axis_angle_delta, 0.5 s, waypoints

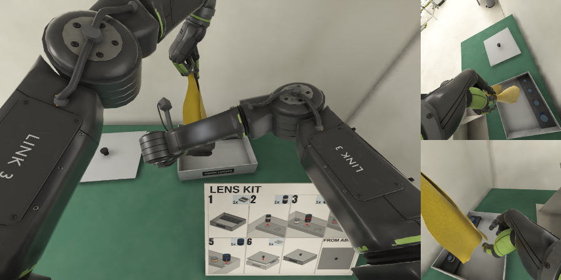R 504 14 206, 71 4 -71, 5 -100 0, 21, tips 15 22 125, 15 72 126, 6 43 74, -10 40 66, -21 39 60. L 583 34 389, 13 -27 -95, 26 -92 30, 0, tips 12 -39 125, 18 -53 126, 7 -45 63, -10 -43 56, -22 -42 51. Base. Camera 105 -2 620, 68 -2 -73, -3 -100 0

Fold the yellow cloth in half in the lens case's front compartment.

right position: 2.7 -0.5 -1.6; rotation: 0.31 -0.34 -0.89 1.0; gripper: 2.2; thumb: 0.1 -0.1 0.0; index: 0.0 0.0 0.0; middle: 0.0 0.0 -0.1; little: 0.0 0.0 -0.1
left position: 0.0 0.0 0.1; rotation: 0.56 -0.80 0.19 0.1; thumb: 0.4 -1.4 -0.4; index: 0.1 1.4 -0.5; middle: 0.0 0.0 0.0; ring: 0.0 0.0 0.0; little: 0.0 0.0 0.0
base: 0.0 0.0 0.0
